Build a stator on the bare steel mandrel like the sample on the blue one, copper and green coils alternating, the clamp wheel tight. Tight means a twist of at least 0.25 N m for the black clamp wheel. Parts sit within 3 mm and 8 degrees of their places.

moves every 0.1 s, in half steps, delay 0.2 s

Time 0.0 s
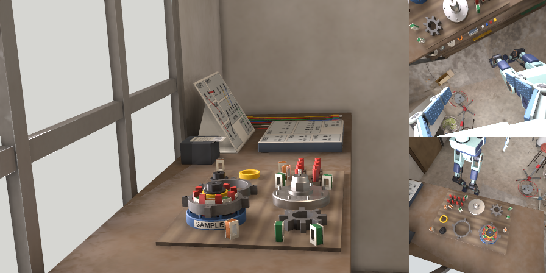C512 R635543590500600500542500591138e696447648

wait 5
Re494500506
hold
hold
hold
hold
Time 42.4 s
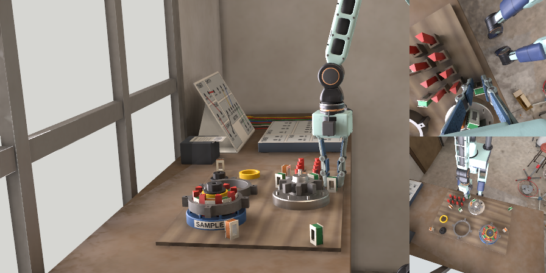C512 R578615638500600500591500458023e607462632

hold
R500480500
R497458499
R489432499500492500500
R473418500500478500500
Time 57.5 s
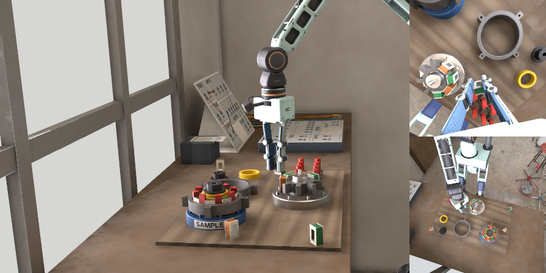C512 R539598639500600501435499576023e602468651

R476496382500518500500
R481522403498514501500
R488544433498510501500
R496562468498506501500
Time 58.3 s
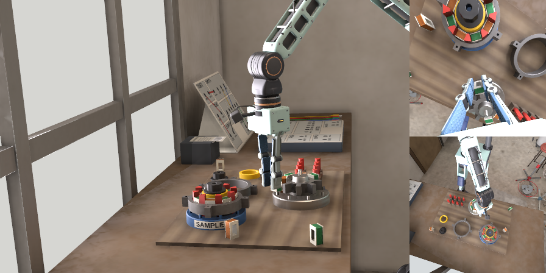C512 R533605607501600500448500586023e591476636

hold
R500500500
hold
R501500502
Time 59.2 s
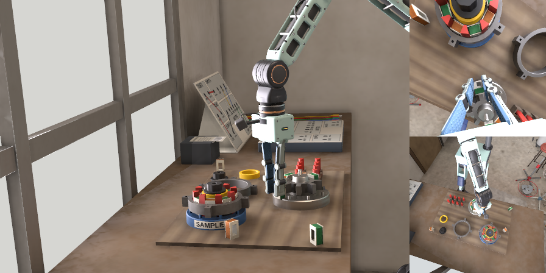C512 R535609608500600500448500586023e591476636

R515500508
R516502512
R514502510
R511502507
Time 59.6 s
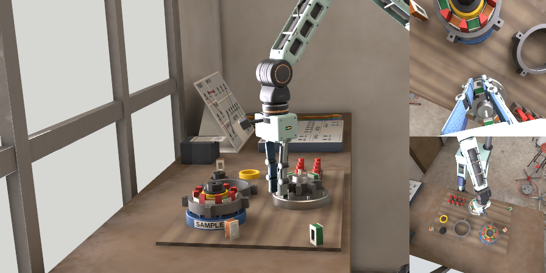C512 R538609610500600500448500586023e593475637

R508502504
hold
hold
hold
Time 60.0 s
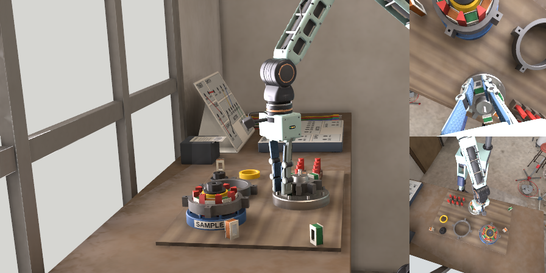C512 R540609611500600500448500586023e594474637

R501502502500500500514
R501502502500500500505
hold
hold
R499498498
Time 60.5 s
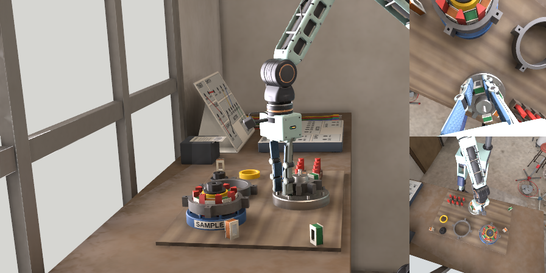C512 R540609611500600500448500586028e593474637

R497498497
R495484497
R497464499
R494452495500496500500
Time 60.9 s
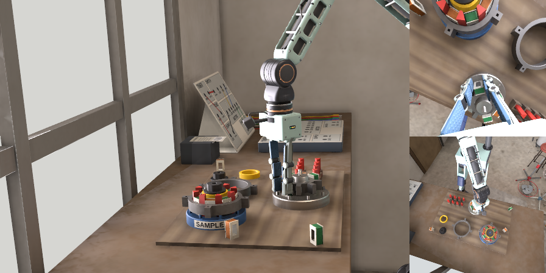C512 R540608611500600500448500586028e593474637

R492454488500490500500
R483468472500476500500
R471486454500458500500
R460498433499438498506
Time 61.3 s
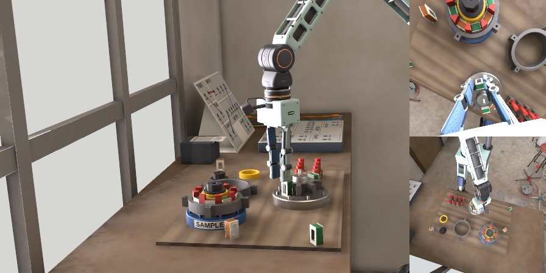C512 R538598608500600500441500580028e597470638

R451502415499422498500
R441502403500412500500
R437502398501406502500
R437502398499404503500
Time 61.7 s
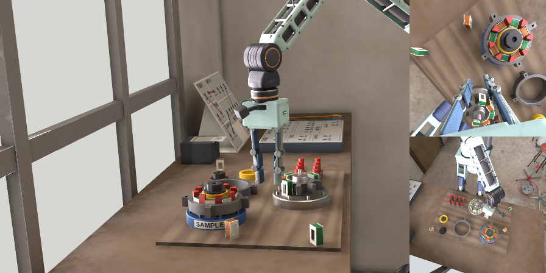C512 R527598590501600500407501536034e587481633

R439500397499406503500
R444506406499414503500
R453514422499428503500
R463522442499446503500
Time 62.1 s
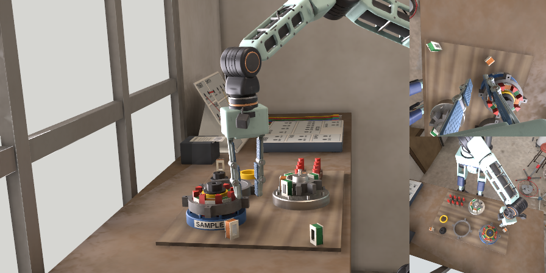C512 R515598571501600501403501474034e579495624

R476528463499466503500
R487524479499482503500
R495512491499492503500
hold
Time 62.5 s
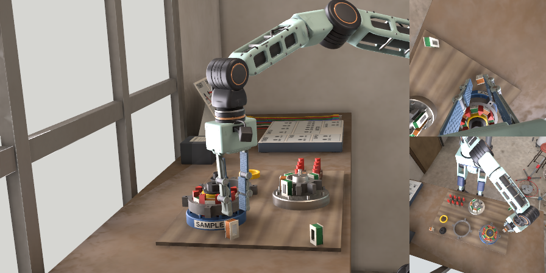C512 R508603560501600501418501442034e575512612

hold
hold
R498514501
R500528500
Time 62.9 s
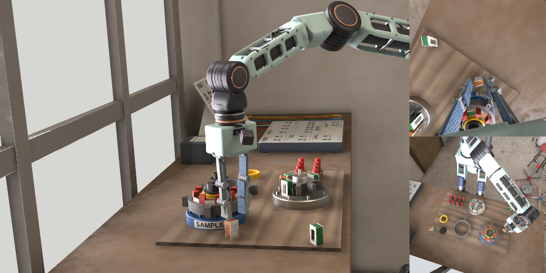C512 R508604559500600500420500441034e575513612

R500542500
R500544500
R500536500
R500522500
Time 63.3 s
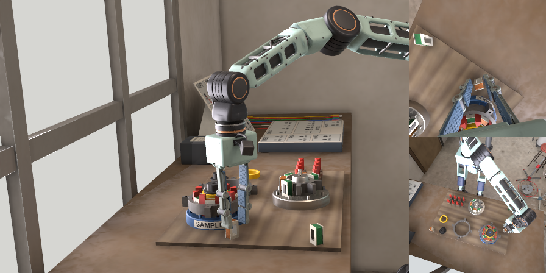C512 R508612559500600500420500441034e574517611

R500508500
hold
hold
R500500500500500500478
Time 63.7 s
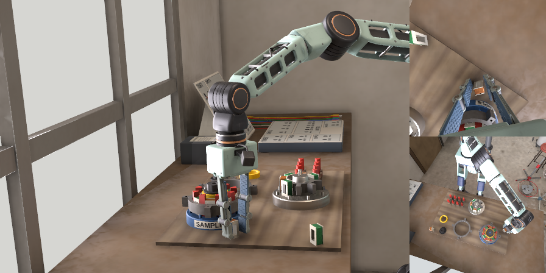C512 R508615559500600500420500441034e574519611

hold
R500502500
hold
hold
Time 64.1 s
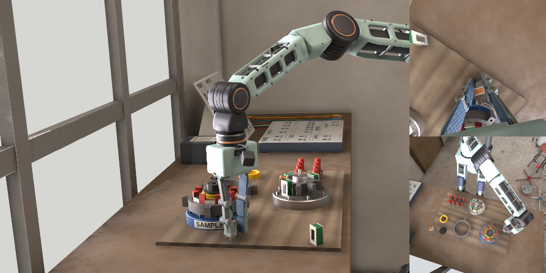C512 R508615559500600500420500441023e574519611

hold
hold
hold
R506484506500504500500
R512466513500510500500
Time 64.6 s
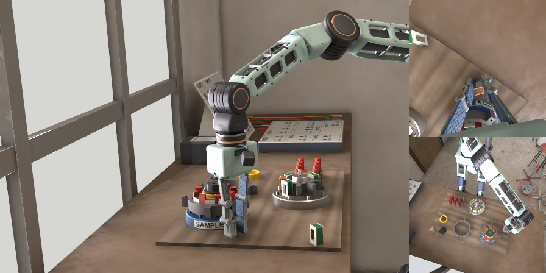C512 R508615559500600500420500441023e574519611

R530452529500520500500e508432546
R550452545499532498500
R568468565499544498500
R583486579501554497500
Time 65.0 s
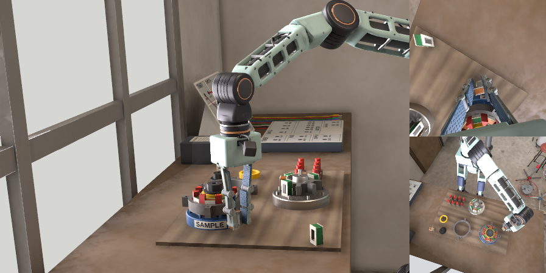C512 R511609562499600500415499447023e575510616

R589498586501558497500
R589498586499558498500
R585500580499554496500
R575502573501548496500
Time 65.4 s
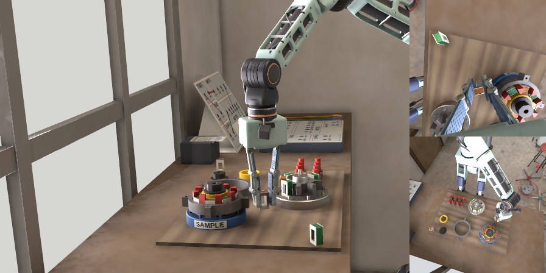C512 R530605581499600500401499488023e586483632

R556510560501538497500
R537518545501524497500
R520516530501512497500
R509510514
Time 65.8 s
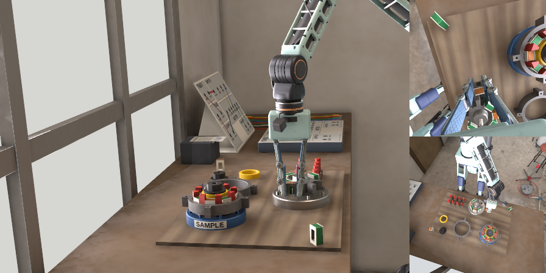C512 R545606595499600500402499521023e593474637

R502504506
hold
hold
hold
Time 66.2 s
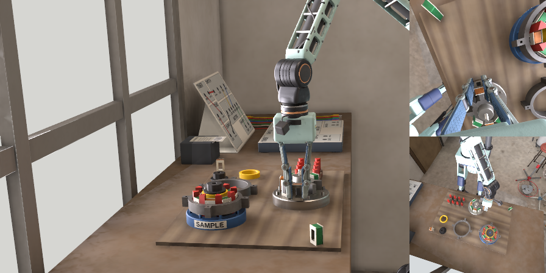C512 R547608598500600500403500524023e593474637

R502500499
R503502503
R502502508
R501500510
R502500514
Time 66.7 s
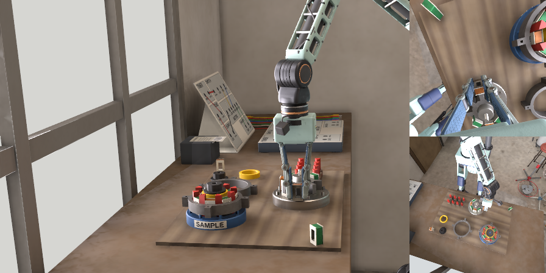C512 R547609599500600500403500524023e593474637

R505500517
R505500517
R503500516
R502500512
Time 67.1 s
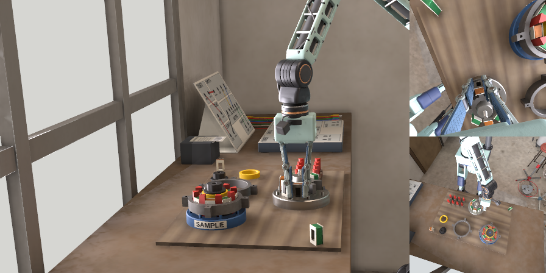C512 R548609602500600500403500524023e594473639

R502500508
R501500504
hold
hold
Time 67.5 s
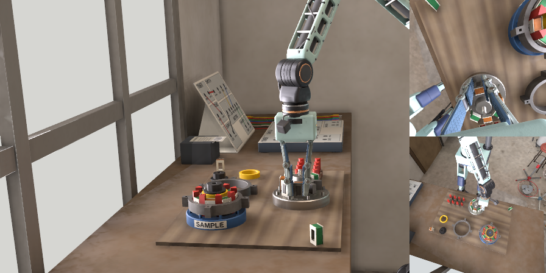C512 R549609604500600500403500524023e595473640

R500500500500498500514
R500500500500498500505
hold
R500500500
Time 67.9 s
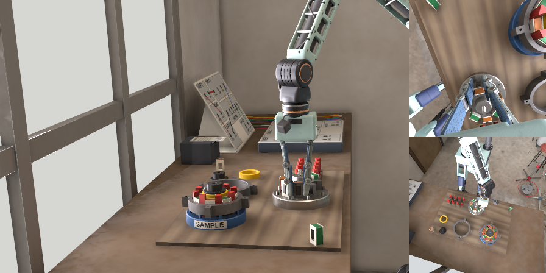C512 R549609604500600500403500523032e595473641

hold
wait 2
R499498496
R498484494
R499460496
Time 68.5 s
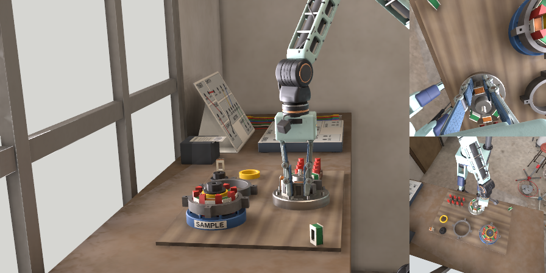C512 R549609604500600500403500523028e595473641

R500450492500504500500
R500456479500512500500
R498474454500522500506
R498490425500536500500
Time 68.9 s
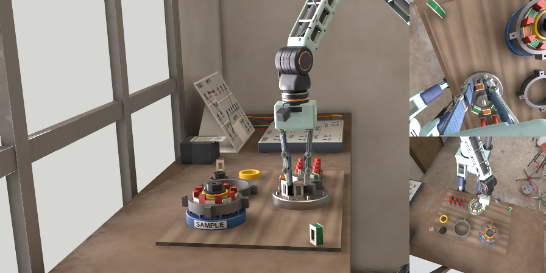C512 R548600602500600500404500527028e599469640

R497500401500548500500
R495502382500558500500
R494500372500564500500
R495500368500566500500
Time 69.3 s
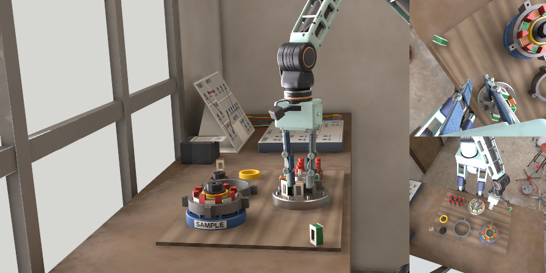C512 R548598584500600500415500553034e598470631

R497502373500562500500
R497508390500552500500
R497518417499540503500
R497530444499528503500
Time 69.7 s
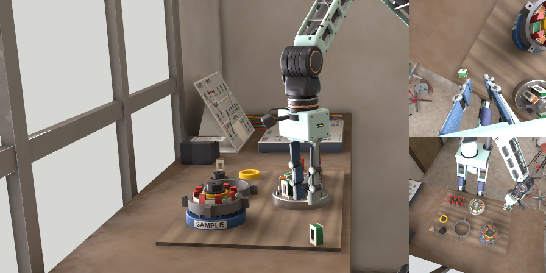C512 R547599554501600501453500588034e595479607

R497526471498516501500e490524482
R497514490e493512498
Re499500503
hold
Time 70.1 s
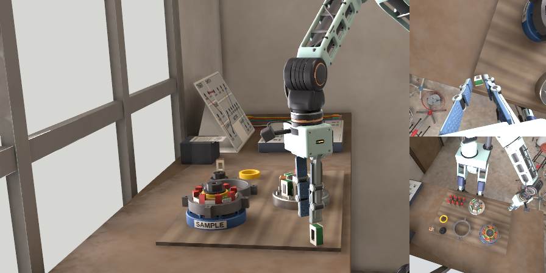C512 R546604546501600501466500594034e594485601

hold
R499512498
R501526496
R501542497
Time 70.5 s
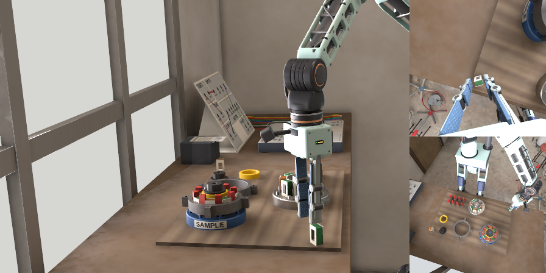C512 R546605546501600500466500594034e594485601

R501546502
R499536503
R500522500
R500510500
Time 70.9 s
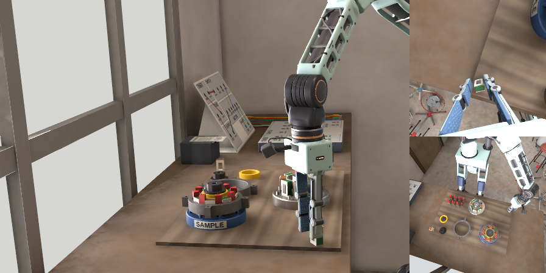C512 R546614546501600500465500594034e592490598

hold
hold
R500500500501500502478
hold
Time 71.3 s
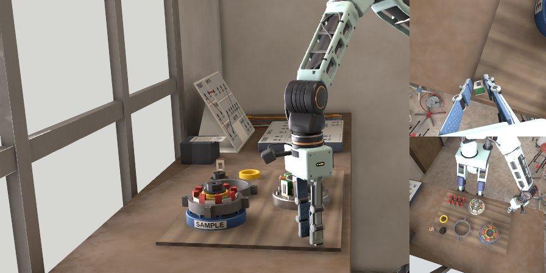C512 R546615546501600500465500594034e591491598

R500500500500500500500
hold
hold
hold
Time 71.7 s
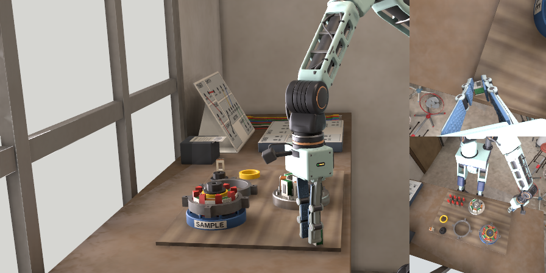C512 R546615546500600500466500594023e592490598

hold
hold
R501480504500494500500
R504462513500486500500
R509452531500470500500
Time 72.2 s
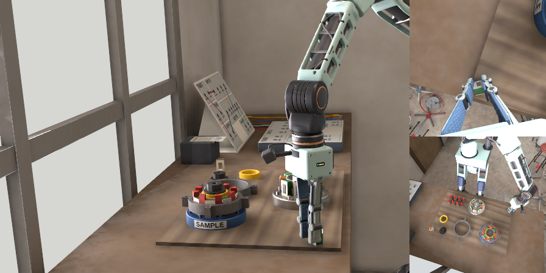C512 R546615546500600500466500594023e592490598

R515456550500454500500
R524472570499434498500
R530490589501418497500
R533500599502406499500e499468586
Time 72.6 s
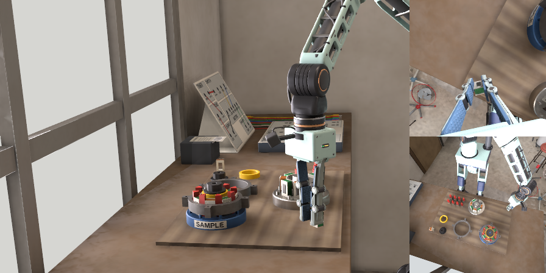C512 R548606552499600500446500584023e594482605

R534500603502400499500
R534500605501402497500
R536500602501404497500
R532500591502412499500
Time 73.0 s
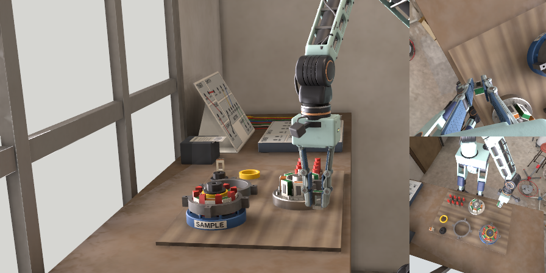C512 R556605576499600500402499521023e596472628

R526502576502426499500
R516512560501444497500
R506520546501464497500
R501518529500482500500
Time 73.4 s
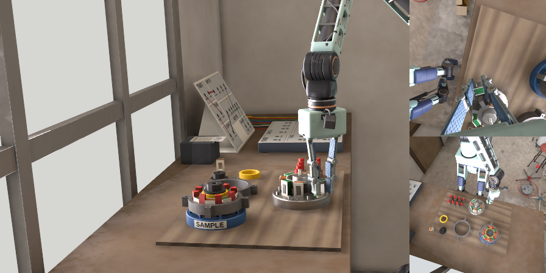C512 R563605595499600500408499460023e598470642

R498510515500494500500
R500504506502498499500
hold
hold
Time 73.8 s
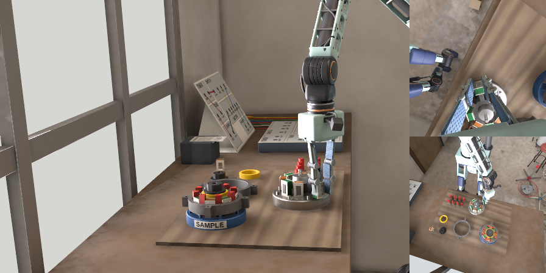C512 R563608600500600500414500449023e597471645

hold
R497500503
R495500506500498500500
R495500506
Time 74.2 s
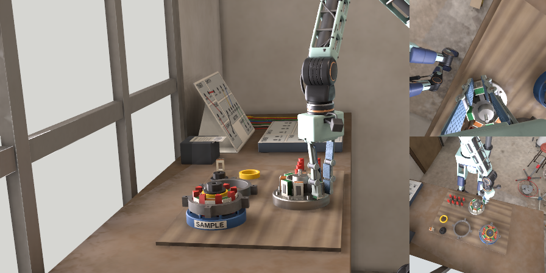C512 R563608600500600501414500449023e597471645

R496500508
R493500513
R490500516
R488500516
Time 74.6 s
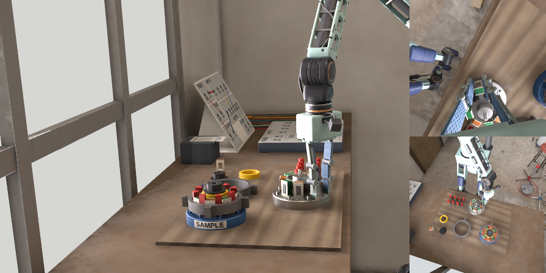C512 R562609602500600500415500448023e597471646

R490500514
R493500511
R495500506
hold
